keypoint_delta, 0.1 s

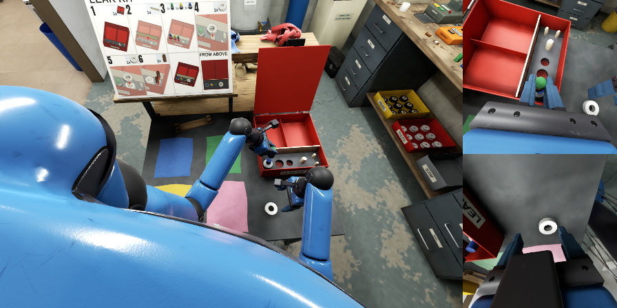R 206 740 220, -25 97 2, 5 3 -100, 75. L 172 683 413, 63 77 10, 15 0 -99, 20. Base. Head 26 60. Camera 825, 0 87 50, 100 0 0

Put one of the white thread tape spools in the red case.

R471510487505504495506501495 L534503502496501514504501476 B500500500 E499500
